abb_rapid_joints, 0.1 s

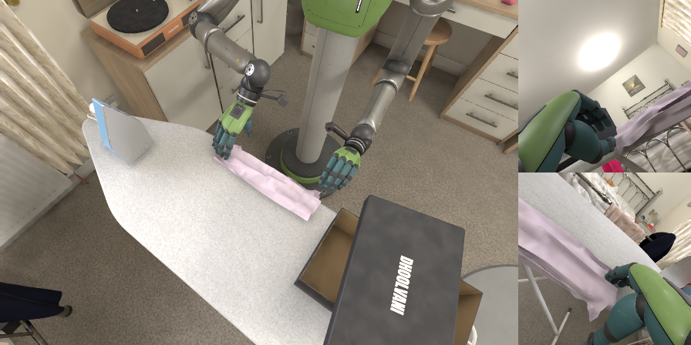R joints 43 31 -66 110 7 -85 72, 541 -93 883, 16 -3 -99, 98 -11 16, 96, tips 15 -12 123, 21 106 124, 4 107 125, -13 107 122, -28 105 102. L joints -13 1 0 104 -23 14 26, 537 196 899, 91 -10 -40, -40 3 -92, 16, tips 15 -31 124, 21 -62 125, 4 -63 125, -12 -62 122, -27 -65 109. Camera 900 217 1588, -39 -25 -89, -51 86 -2
T_ROB_R: MoveAbsJ [43.1,31.0,-66.2,110.4,7.4,-85.3,72.3], vmax, fine, tool0;
T_ROB_R: g_MoveTo 96.0;
T_ROB_R: Set_thumb [14.9,-12.1,123.0];
T_ROB_R: Set_index [21.3,105.9,123.9];
T_ROB_R: Set_middle [4.0,106.7,125.0];
T_ROB_R: Set_ring [-12.8,107.0,121.6];
T_ROB_R: Set_little [-27.8,104.9,101.9];
T_ROB_L: MoveAbsJ [-13.2,1.1,0.4,104.2,-23.1,13.8,25.7], vmax, fine, tool0;
T_ROB_L: g_MoveTo 16.3;
T_ROB_L: Set_thumb [15.1,-31.2,123.9];
T_ROB_L: Set_index [21.0,-62.3,125.2];
T_ROB_L: Set_middle [4.0,-62.6,125.0];
T_ROB_L: Set_ring [-12.4,-62.5,121.6];
T_ROB_L: Set_little [-27.0,-64.7,109.2];

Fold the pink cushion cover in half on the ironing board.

T_ROB_R: MoveAbsJ [43.5,30.9,-65.7,108.9,8.3,-84.2,71.6], vmax, fine, tool0;
T_ROB_R: Set_thumb [14.8,-12.0,122.8];
T_ROB_R: Set_index [21.2,105.7,123.9];
T_ROB_R: Set_middle [4.0,105.8,125.3];
T_ROB_R: Set_ring [-12.7,107.0,121.6];
T_ROB_R: Set_little [-27.7,105.0,102.0];
T_ROB_L: MoveAbsJ [-13.1,1.1,0.4,104.1,-23.1,13.8,25.7], vmax, fine, tool0;
T_ROB_L: g_MoveTo 16.6;
T_ROB_L: Set_thumb [15.0,-31.5,124.2];
T_ROB_L: Set_index [20.8,-61.7,125.9];
T_ROB_L: Set_middle [3.8,-61.9,125.2];
T_ROB_L: Set_little [-27.6,-64.7,109.2];
